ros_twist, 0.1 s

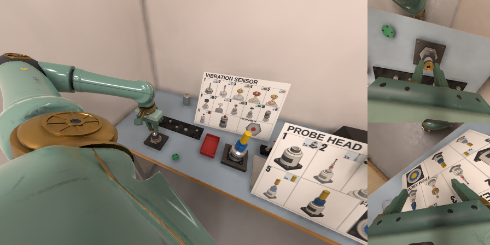R 547 -226 250, 0 0 -100, -5 100 0, 110. L 269 458 97, 0 0 -100, -39 92 0, 25. Base. Head 48 45. Camera 111 61 545, 47 53 -71, 74 -67 0

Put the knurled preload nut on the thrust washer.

right_twist: {linear: {x: 0.000, y: 0.000, z: 0.000}, angular: {x: 0.00, y: 0.00, z: 0.00}}
right_gripper: {position: 0.110}
left_twist: {linear: {x: 0.006, y: 0.001, z: 0.002}, angular: {x: 0.00, y: 0.00, z: 0.00}}
left_gripper: {position: 0.019}
cmd_vel: {linear: {x: 0.000, y: 0.000}, angular: {z: 0.00}}
head: {pan: 0.00, tilt: 0.00}
